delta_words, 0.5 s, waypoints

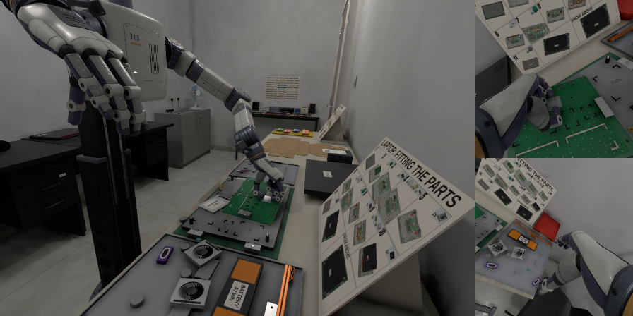R -182 50 319, 0 100 0, 94 0 -34, 96, tips 15 -12 123, 21 106 124, 4 106 125, -13 107 122, -28 104 102. L 108 356 676, -10 97 -21, -92 -1 40, 13, tips 16 -27 108, 17 -65 109, 6 -45 63, -10 -43 56, -22 -42 51. Base. Camera 380, 1 30 95, 100 -3 0

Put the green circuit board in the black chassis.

R right 0 L left 1 down 3 near 1 tipaway 4 cw 1 tipright 1 close 13t502484491i503516491m500500500r500500500l500500500
